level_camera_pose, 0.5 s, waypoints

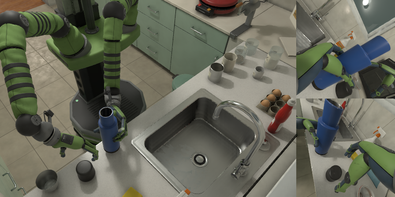R -265 887 471, 0 100 0, 100 0 -6, 104, tips 15 -19 143, 23 100 144, 6 101 144. L -174 909 585, -44 0 -90, -90 0 44, 77, tips 14 5 146, 22 -87 144, 5 -88 144. Camera 1046, 0 76 65, 100 -1 0
R434722368500600500600500494104t500500500i500500500m500500500 L456727396456500410410500544077t500500500i500500500m500500500

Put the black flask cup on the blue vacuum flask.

R435732366500600500600500503102t500501499m500498500 L453730396453501412412500547061t502472503i499527495m500514496
